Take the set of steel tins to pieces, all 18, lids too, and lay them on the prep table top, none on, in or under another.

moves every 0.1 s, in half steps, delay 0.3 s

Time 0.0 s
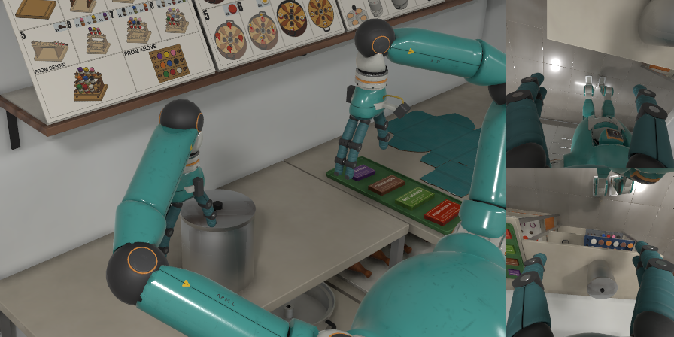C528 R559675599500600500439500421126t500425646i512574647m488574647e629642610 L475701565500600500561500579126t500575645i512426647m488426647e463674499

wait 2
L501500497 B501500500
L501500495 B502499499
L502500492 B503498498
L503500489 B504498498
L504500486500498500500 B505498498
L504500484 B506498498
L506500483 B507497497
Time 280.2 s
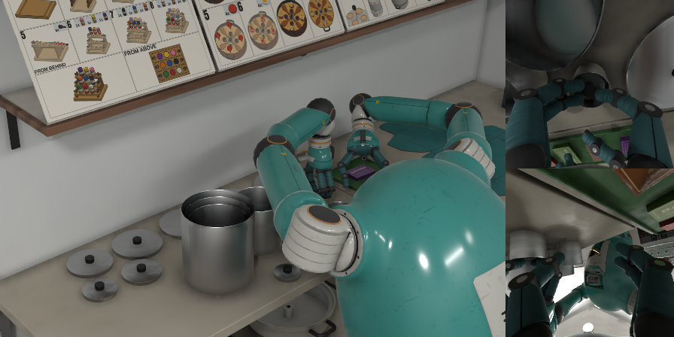C528 R580758722496557418599492490074t500454645i512545647m488546646e641714725 L549763714501600498462502592012t500515629i512486631m488486631e518701647

L500510500i500505500
Lt500500501i500505500
L498512501i500505500
Li500501500
Lt500497499i500503499m500502499
hold
Lt500497499
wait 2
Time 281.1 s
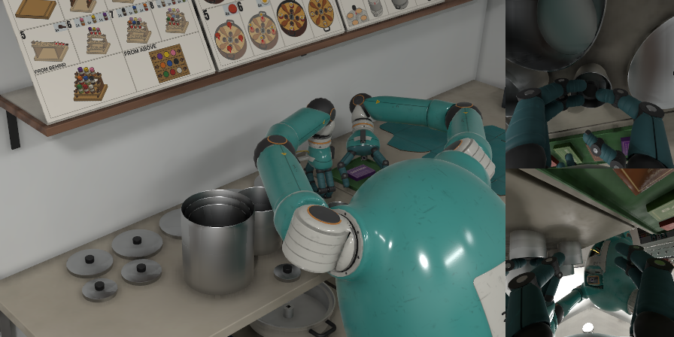C528 R580758722496557418599492490074t500454645i512545647m488546646e641714725 L549763713501600497462503592012t500516629i512487630m488486630e518701647

L500510500
L500508500
L500506500
hold
L500504500
L500502500
L500500500
L500500500m500501500
L500496500t500498500i500503499m500502500
L500494500t500498500
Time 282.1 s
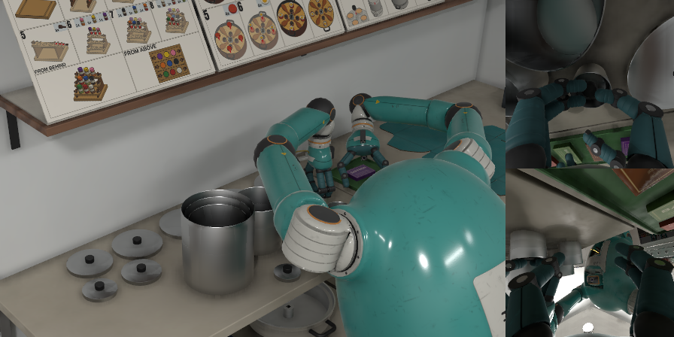C528 R580758722496557418599491490074t500454645i512545647m488546646e641714725 L549763713501600497462503592009t500515628i512489630m488487629e518701647

L500500500t500497499i500503499m500503499
Lt500496499i500503499m500503499
Lt500496499i500503499m500503499
Lt500496499i500503499m500503499
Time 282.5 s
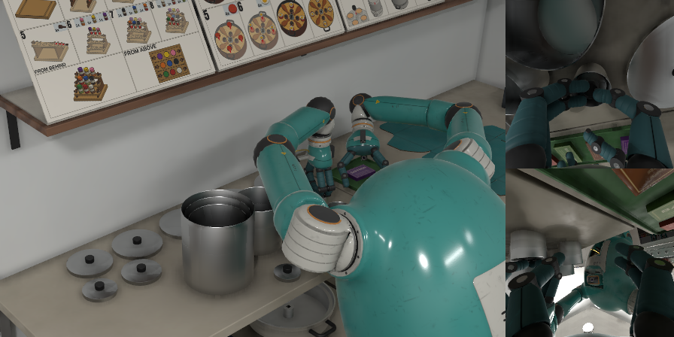C528 R580758722496557418599492490074t500454645i512545647m488546646e641714725 L549763713501600497462503592005t500512628i512492629m488489629e518701647

Lt500496499i500504499m500503499
Rt500498500i500502500m500501500 Lt500504503i500494502m500497502
R496500500500504500500 L502496499497500499500t500514503i500485502m500487502
R491500501501510502500i500502500 L503488498494500497500t500516502i500483502m500485502
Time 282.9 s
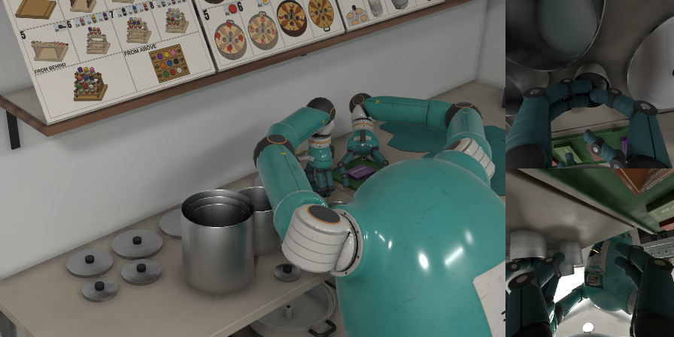C528 R580758722496557418599492490074t500454645i512545647m488546646e641714725 L549763713501600497462503592000t500508627i512495628m488493628e518701647

R486500499501518502500 L504488500494500497500
R478500499501524502500 Lt500505500
R474500499502528503500 L502500499i500497500
R469500499502532503500
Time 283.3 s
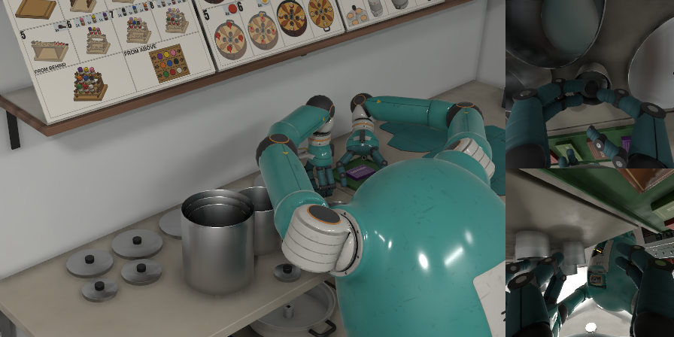C528 R578758722490557419598492482077t500452646i512546647m488546646e643714725 L549761713503600494462507592024t500522629i512481630m488480630e520701647

R468500498502534503500
R469500499502534503500
R471500498504534502500
R470500497502534503500
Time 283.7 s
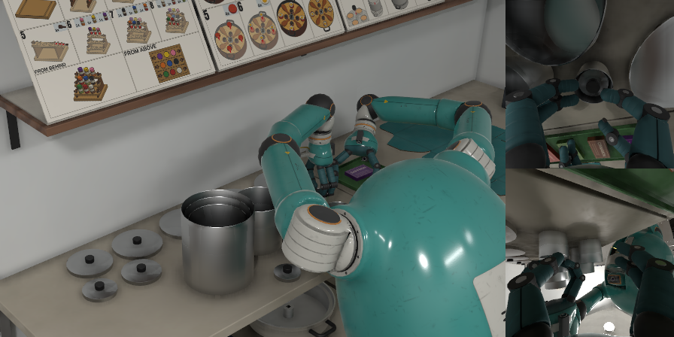C528 R571758722471558424592495460077t500452645i512547647m488546646e648712723 L550761713503600493462507592028t500523629i512478631m488478630e520701647

R469502495502534503500
R471504494502534503500
R469510491502528503500
R465516488502520503500
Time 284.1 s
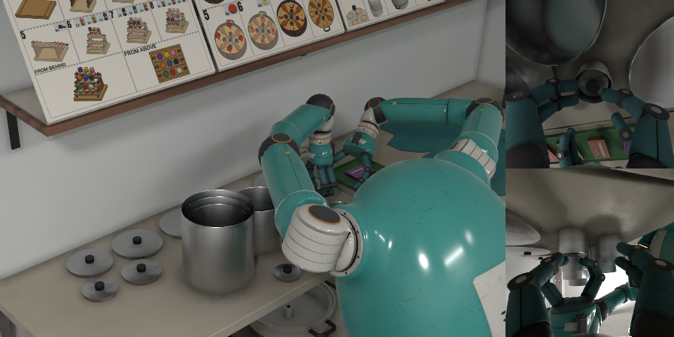C528 R564758722451559435579497439077t500452645i512547647m488546646e655708721 L550761713503600493462507592028t500523629i512478631m488478630e520701647

R465524484501512502500
R468528482
R471528482
R476526484
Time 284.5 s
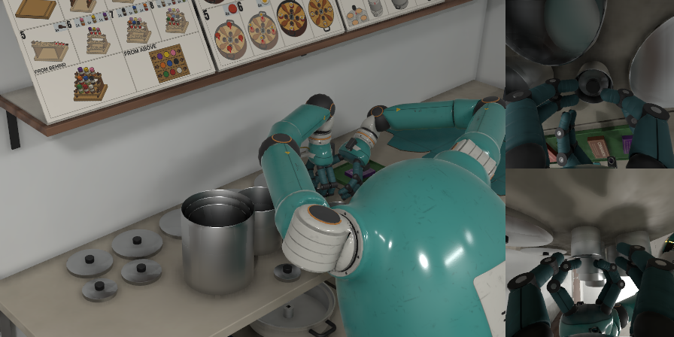C528 R556762719441558445568499427077t500452645i512547647m488546646e656709720 L550761713503600493462507592028t500523629i512478631m488478630e520701647

R483520487
R488514491
R492508495
hold
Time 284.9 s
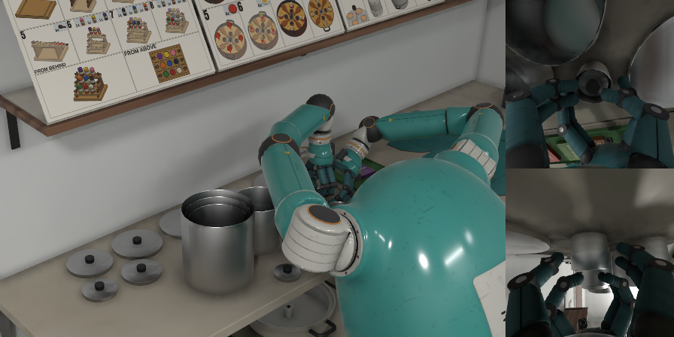C528 R551767716441558445568500427077t500452645i512547647m488546646e653713721 L550761713503600493462507592028t500523629i512478631m488478630e520701647

hold
Rt500502500i500498500m500498500
Rt500505500i500495500m500495500
hold
Ri500495500m500495500
Rt500505500i500495500m500495500
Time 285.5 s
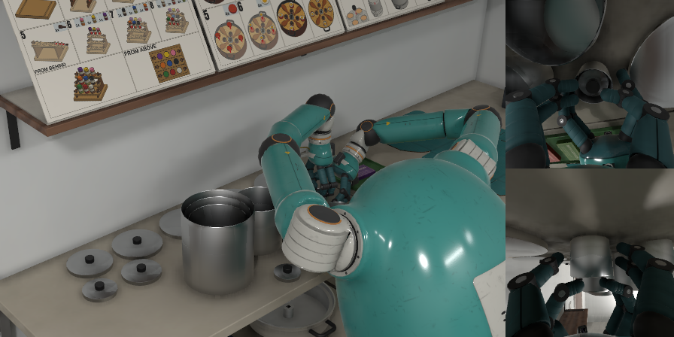C528 R550768715440558445568500427076t500453645i512546647m488546646e653714721 L550761713503600493462507592028t500523629i512478631m488478630e520701647

Ri500495500m500495500
Rt500505500i500495500m500495500
Rt500505500i500495500m500495500
Rt500505500i500495500m500495500
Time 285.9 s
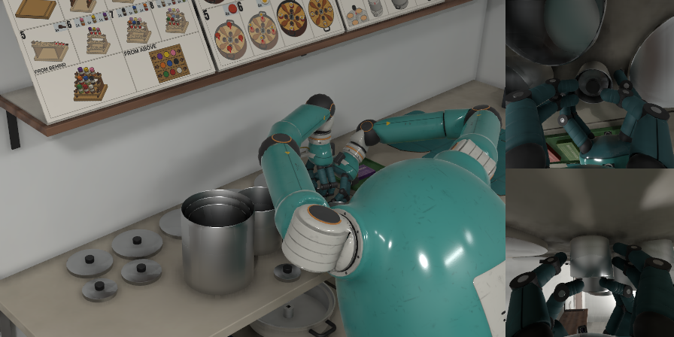C528 R550768715440558445568500427065t500458646i512540647m488540646e653714721 L550761713503600493462507592028t500523629i512478631m488478630e520701647

Rt500505500i500495500m500495500
Rt500499500i500499500m500500501
Rt500507499i500496500m500496500
Rt500515497i500489498m500489498
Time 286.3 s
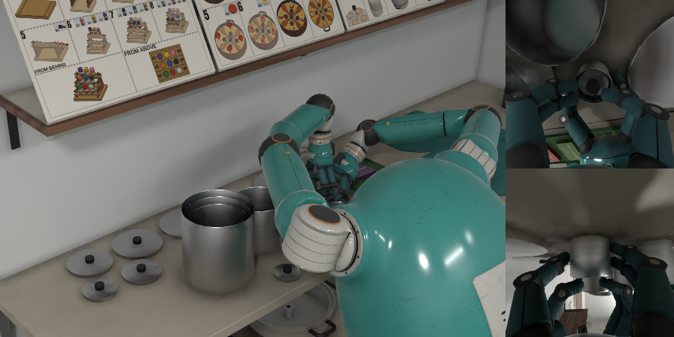C528 R550768715440558445568500427054t500464646i512535647m488535647e653714721 L550761713503600493462507592028t500523629i512478631m488478630e520701647

Rt500524494i500483496m500482496
Ri500483496
Rt500523494i500482496m500481496
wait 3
Re502508499
Re504518495
Re506526494
R500500500e506530494
